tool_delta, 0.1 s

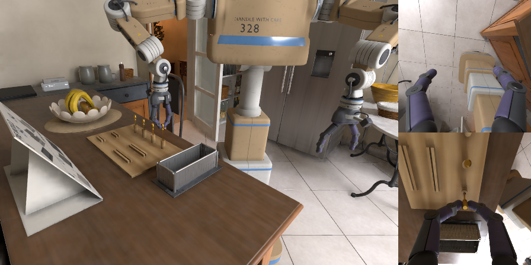R -145 360 851, 0 100 0, 69 0 72, 7, tips 0 -11 145, 0 12 146. L 482 350 666, 0 100 0, -98 0 -19, 113, tips 0 65 146, 0 -65 147. Base. Camera 481, 1 42 91, 100 -3 0

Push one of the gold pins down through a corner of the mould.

R501500466500501500493t500515493i500477489 L500500500500500500499i500500500 B500500500
